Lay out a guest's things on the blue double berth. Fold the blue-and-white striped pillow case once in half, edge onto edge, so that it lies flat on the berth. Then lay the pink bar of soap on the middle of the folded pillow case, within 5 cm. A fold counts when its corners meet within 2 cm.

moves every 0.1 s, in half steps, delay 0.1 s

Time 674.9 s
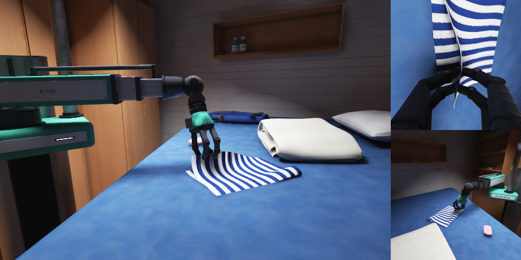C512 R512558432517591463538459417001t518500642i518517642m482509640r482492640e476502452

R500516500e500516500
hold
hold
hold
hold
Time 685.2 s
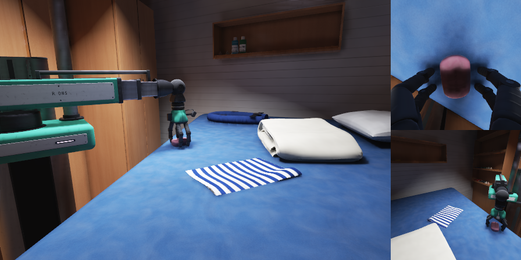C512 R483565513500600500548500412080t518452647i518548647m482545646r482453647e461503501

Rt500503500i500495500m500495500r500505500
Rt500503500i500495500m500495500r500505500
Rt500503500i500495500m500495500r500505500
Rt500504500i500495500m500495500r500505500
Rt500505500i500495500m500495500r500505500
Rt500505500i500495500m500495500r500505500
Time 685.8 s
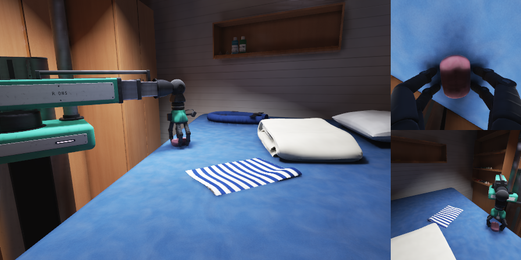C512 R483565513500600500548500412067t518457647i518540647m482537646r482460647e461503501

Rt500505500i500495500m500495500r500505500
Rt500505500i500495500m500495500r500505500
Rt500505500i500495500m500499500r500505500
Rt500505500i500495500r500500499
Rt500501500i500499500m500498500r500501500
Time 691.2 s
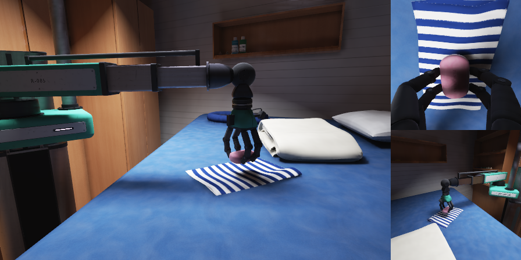C512 R537555425500600500548500412049t518466646i518531646m482531646r482467646e512493427

R500542500e502542498
R500538500e502540498
R500526500e502526500
hold
hold
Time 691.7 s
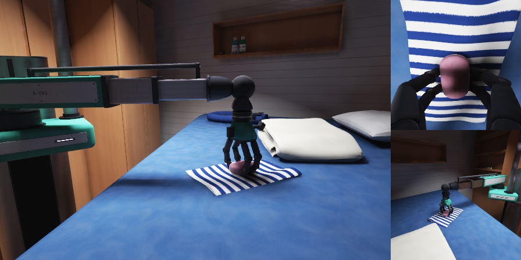C512 R537564425500600500548500412049t518466646i518531646m482531646r482467646e512503427

hold
hold
Rt500510498i500487497m500486497r500514498
Rt500504499i500494499m500494499r500506499
Rt500499500i500501500m500501500r500499500
Rt500498500i500502500m500502500r500498500
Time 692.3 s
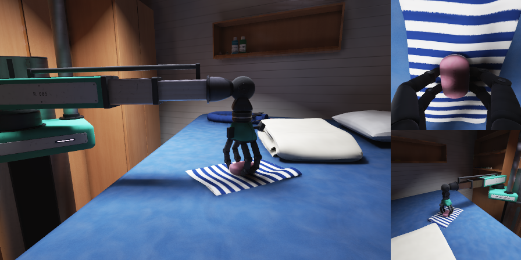C512 R537564425500600500548500412050t518465646i518531646m482531646r482467646e512503427

Rt500497500i500503500m500503500r500497500
Rt500497500i500503500m500503500r500497500
Rt500490500i500512500m500512500r500490500
Rt500492500
hold
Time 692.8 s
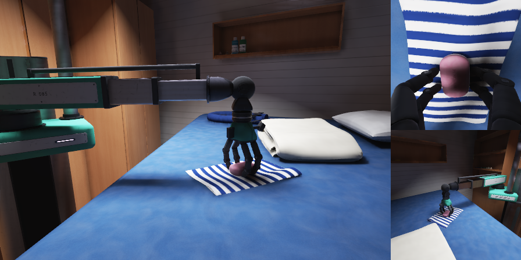C512 R537564425500600500548500412066t518458646i518540647m482539646r482459646e512503427

hold
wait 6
R500498498
R500488498e502488498
R500474500e502474500
R500460500e502464500
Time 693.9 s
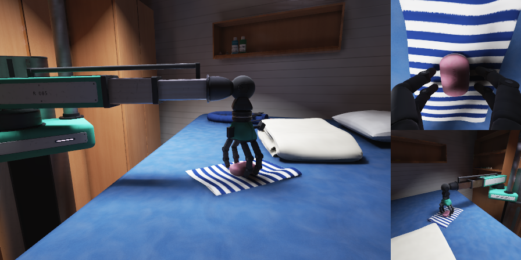C512 R537563425500600500548500412075t518455646i518545646m482545646r482455646e512502427

R500448500e502458500
R500442500e502456500
R500444500e502458500
R500444500e502458500
R500444500e502458500
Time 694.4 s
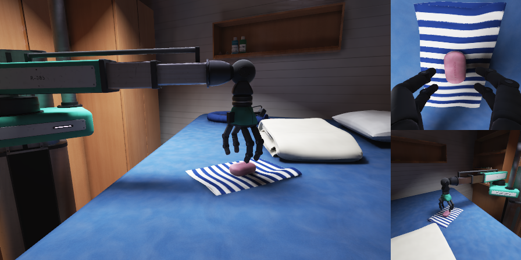C512 R537551425500600500548500412075t518455646i518545646m482545646r482455646e512490427

R500446500e502458500
R500446500e502458500
R500454500e502458500
R500468500e502468500
hold
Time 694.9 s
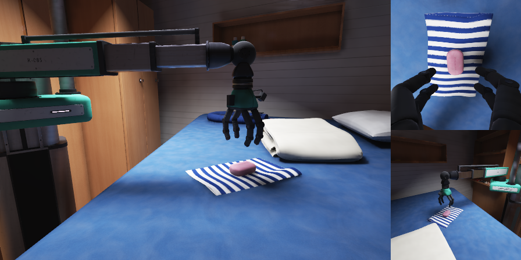C512 R537539425500600500548500412075t518455646i518545646m482545646r482455646e512477427

hold
hold
hold
hold
hold
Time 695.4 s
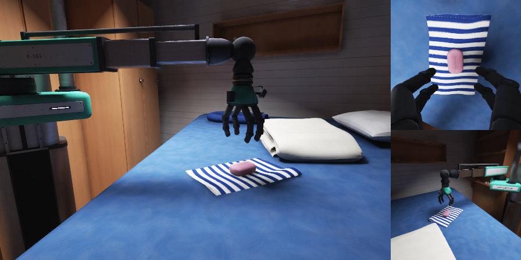C512 R537537425500600500548500412075t518455646i518545646m482545646r482455646e512476427

hold
hold
hold
hold
hold
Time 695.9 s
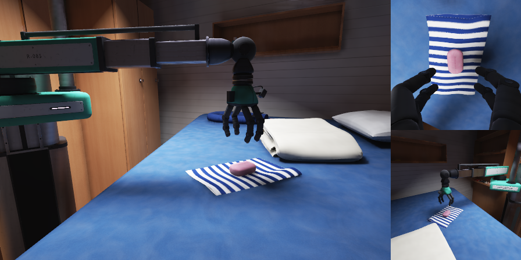C512 R537537425500600500548500412075t518455646i518545646m482545646r482455646e512476427

done
